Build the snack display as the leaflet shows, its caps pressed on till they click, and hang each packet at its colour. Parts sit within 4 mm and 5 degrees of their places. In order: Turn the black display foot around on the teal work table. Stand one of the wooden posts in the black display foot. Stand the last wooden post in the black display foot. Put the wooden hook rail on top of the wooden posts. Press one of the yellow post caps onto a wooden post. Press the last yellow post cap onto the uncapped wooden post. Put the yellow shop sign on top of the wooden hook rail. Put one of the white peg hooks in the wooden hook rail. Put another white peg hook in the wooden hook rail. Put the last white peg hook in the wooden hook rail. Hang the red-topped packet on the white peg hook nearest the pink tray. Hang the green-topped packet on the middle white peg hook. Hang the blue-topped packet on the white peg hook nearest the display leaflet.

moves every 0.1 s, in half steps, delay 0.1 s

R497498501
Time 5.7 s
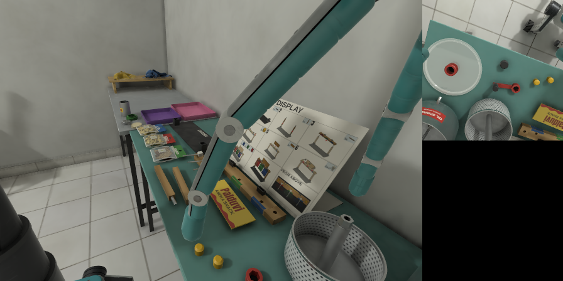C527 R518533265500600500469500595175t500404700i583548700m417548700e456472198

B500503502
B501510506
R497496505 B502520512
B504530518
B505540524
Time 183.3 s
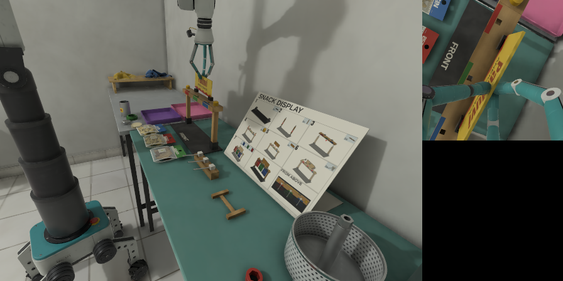C527 R489540482498598520591493540000t500492698i504502698m497502699e465425389

hold
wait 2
R498498496
R498498496498500499500
R499498494
hold
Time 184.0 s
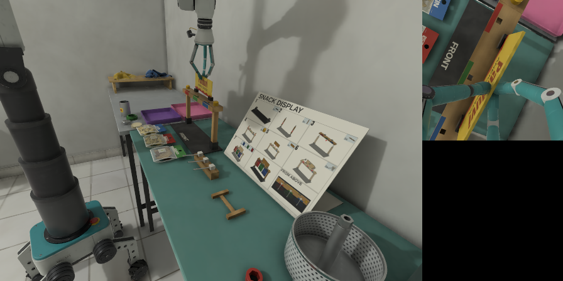C527 R489540482498598520591493540000t500492698i504502698m497502699e466426389

R497500501497500498500
R496502502
R495502504497500498500
R495502504497500498500
R495502504495500497500e502512511
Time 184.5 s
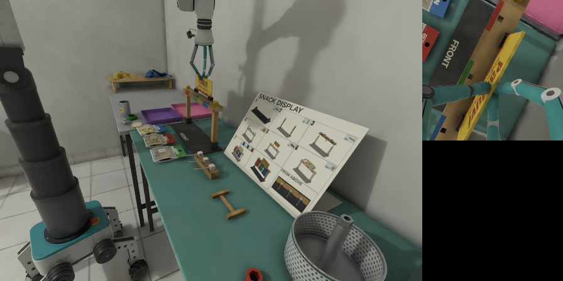C527 R489541481499598518591493540000t500492698i504502698m497502699e465425390

hold
hold
hold
R496498499
hold
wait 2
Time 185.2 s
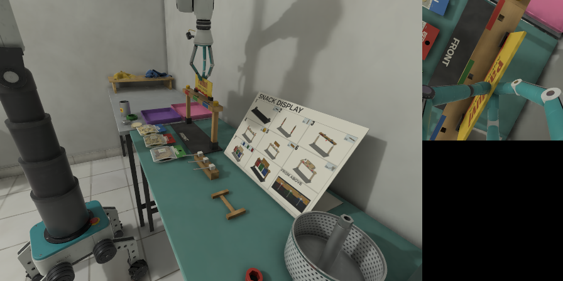C527 R489541482500599516591493540000t500492698i504502698m497502699e465426392

R497496498
R498496496499498502500
R500496493
hold
R498498496
hold
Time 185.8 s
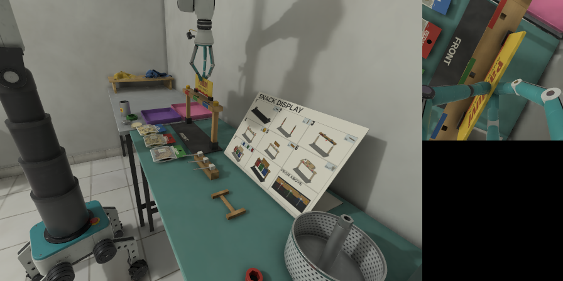C527 R489541481499599516591494541000t500492698i504502698m497502699e465426391

R496500499498500499500
R496502502
R495504504497500498500
Re503512507
R496500502
hold
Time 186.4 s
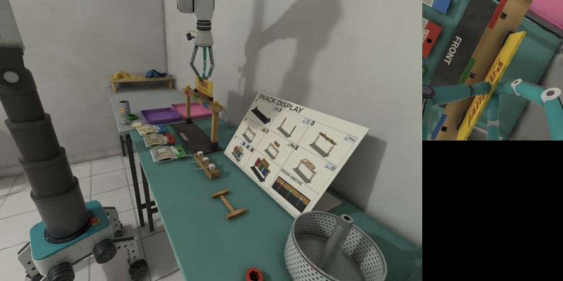C527 R489542481500599514591494541000t500492698i504502698m497502699e465427392

hold
hold
hold
R496500499501500498500
R496502499503500499500
R494504501506500499500
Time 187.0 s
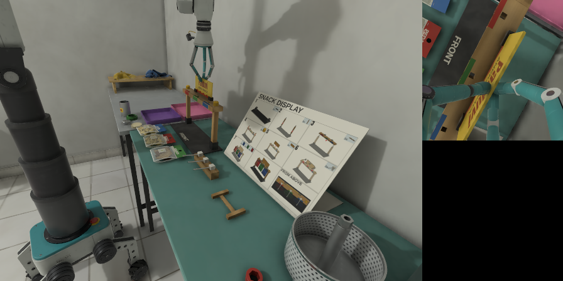C527 R489543481501599515591493541000t500492698i504502698m497502699e466427392

hold
R494504501504500501500
hold
R496502499
hold
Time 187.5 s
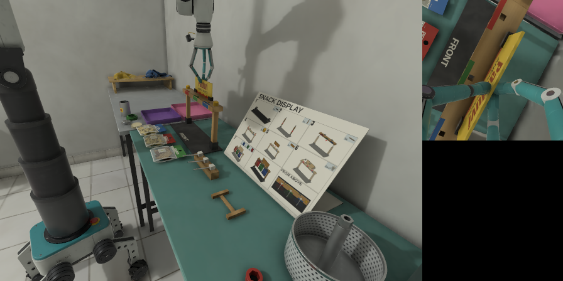C527 R489544481500598517591493541000t500492698i504502698m497502699e466428391

hold
Rt500517493i478487488m523486488
R497500501t500503499i496498498m504498498
Rt500499500i501500500m499500500
Rt500499500i501500500m499500500
Rt500498500i501500500m499500500
Rt500498500i501500500m498500500
Rt500492500i508504500m491504500
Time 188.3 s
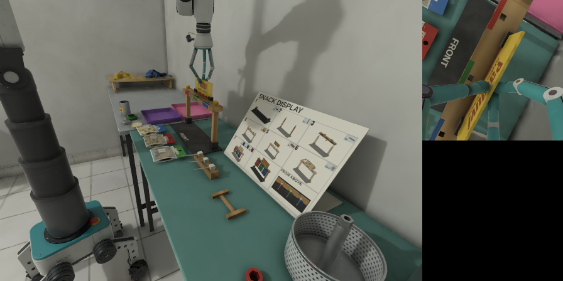C527 R489544481500598518591493541004t500489698i506504699m495504700e466428391

Rt500485501i513507500m485508500
Ri513507500
Rt500494501
Rt500501500
Rt500502500
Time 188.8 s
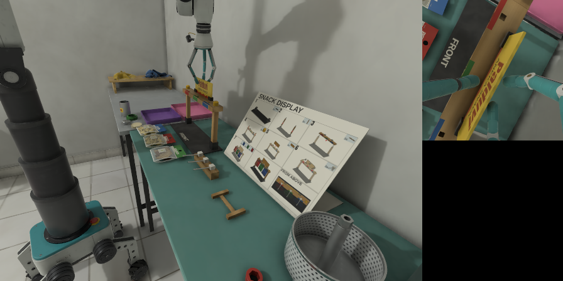C527 R489544481500598518591493541034t500474699i519511699m481512700e466428391

hold
hold
R496476499
R496454499501498498500
R495438497499488497500
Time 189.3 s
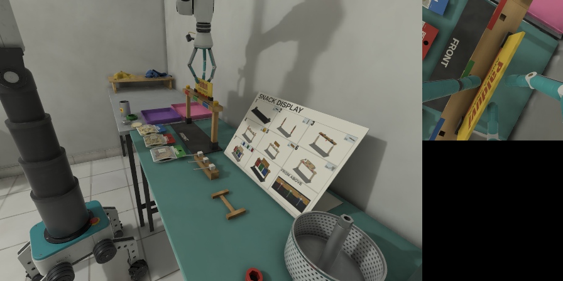C527 R489543481500598518591493541035t500476699i521512699m480512700e466428390

R492436490499476494500
R492444480498466492500
R490454472498460492500
R488466461498456492500
R487476455497454491500
